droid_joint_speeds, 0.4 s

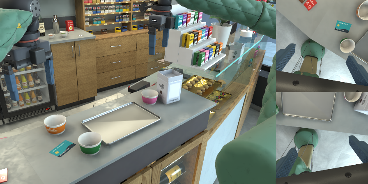R joints 8 126 22 108 135 -103 28, 504 -474 347, 0 0 -100, 0 -100 0, 110. L joints 112 19 -71 88 -68 115 -102, 687 -47 307, 0 0 -100, 0 -100 0, 109. Torso joints 655. Camera 162 366 609, 40 -80 -45, -88 -46 4

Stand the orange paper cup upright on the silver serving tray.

[0.00, 0.00, 0.00, -0.01, 0.00, 0.00, -0.01, 0.00, 0.20, -0.15, -0.45, -0.22, 0.10, -0.33, -0.19, 0.04, -0.003]
